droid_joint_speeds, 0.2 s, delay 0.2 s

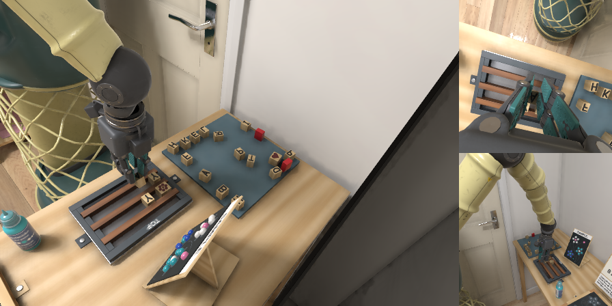R joints 141 14 17 115 -30 -42 36, 639 -169 76, -14 1 -99, 9 100 0, 17. Torso joints 555. Camera 1003 -378 536, -37 60 -71, 79 61 10

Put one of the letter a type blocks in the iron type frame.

[-0.03, -0.02, -0.01, 0.03, -0.01, 0.06, 0.02, 0.92, 0.000]
